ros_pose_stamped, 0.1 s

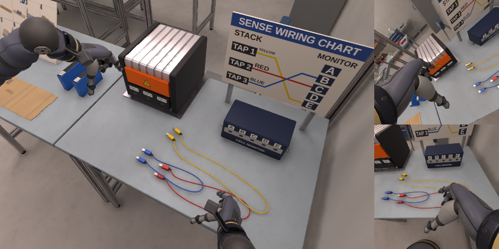R 470 -181 988, -2 63 -78, 97 -18 -17, 72, tips 15 -12 123, 16 105 124, 6 44 74, -10 40 67, -22 39 60. L 559 231 1203, 1 0 -100, -100 0 -1, 72, tips 15 12 123, 16 -105 124, 6 -44 75, -10 -40 66, -22 -39 60. Base. Camera 244 -253 1692, 50 32 -80, 55 -84 1
right_pose: {position: {x: 0.4697, y: -0.1814, z: 0.9878}, orientation: {x: -0.741, y: -0.582, z: -0.199, w: 0.269}}
right_gripper: {position: 0.0720}
right_thumb: {thumb_x: 0.0151, thumb_y: -0.0123, thumb_z: 0.1230}
right_index: {index_x: 0.0156, index_y: 0.1055, index_z: 0.1238}
right_middle: {middle_x: 0.0059, middle_y: 0.0440, middle_z: 0.0739}
right_ring: {ring_x: -0.0102, ring_y: 0.0398, ring_z: 0.0665}
right_little: {little_x: -0.0216, little_y: 0.0389, little_z: 0.0601}
left_pose: {position: {x: 0.5587, y: 0.2307, z: 1.2033}, orientation: {x: -0.707, y: 0.707, z: -0.002, w: 0.002}}
left_gripper: {position: 0.0721}
left_thumb: {thumb_x: 0.0152, thumb_y: 0.0123, thumb_z: 0.1230}
left_index: {index_x: 0.0156, index_y: -0.1055, index_z: 0.1238}
left_middle: {middle_x: 0.0061, middle_y: -0.0440, middle_z: 0.0748}
left_ring: {ring_x: -0.0100, ring_y: -0.0398, ring_z: 0.0662}
left_little: {little_x: -0.0216, little_y: -0.0388, little_z: 0.0598}
base: {forward: 0.0000, left: 0.0000, turn_left: 0.000}

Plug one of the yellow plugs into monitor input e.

right_pose: {position: {x: 0.4748, y: -0.1809, z: 0.9851}, orientation: {x: -0.741, y: -0.582, z: -0.196, w: 0.271}}
right_gripper: {position: 0.0718}
right_thumb: {thumb_x: 0.0149, thumb_y: -0.0120, thumb_z: 0.1231}
right_index: {index_x: 0.0158, index_y: 0.1056, index_z: 0.1242}
right_middle: {middle_x: 0.0060, middle_y: 0.0440, middle_z: 0.0738}
right_ring: {ring_x: -0.0104, ring_y: 0.0400, ring_z: 0.0670}
right_little: {little_x: -0.0214, little_y: 0.0389, little_z: 0.0600}
left_pose: {position: {x: 0.5651, y: 0.2312, z: 1.1998}, orientation: {x: -0.707, y: 0.707, z: 0.000, w: 0.000}}
left_gripper: {position: 0.0720}
left_thumb: {thumb_x: 0.0151, thumb_y: 0.0120, thumb_z: 0.1231}
left_index: {index_x: 0.0157, index_y: -0.1057, index_z: 0.1242}
left_middle: {middle_x: 0.0066, middle_y: -0.0433, middle_z: 0.0750}
left_ring: {ring_x: -0.0100, ring_y: -0.0399, ring_z: 0.0661}
left_little: {little_x: -0.0210, little_y: -0.0388, little_z: 0.0602}
base: {forward: 0.0467, left: 0.0006, turn_left: 0.028}
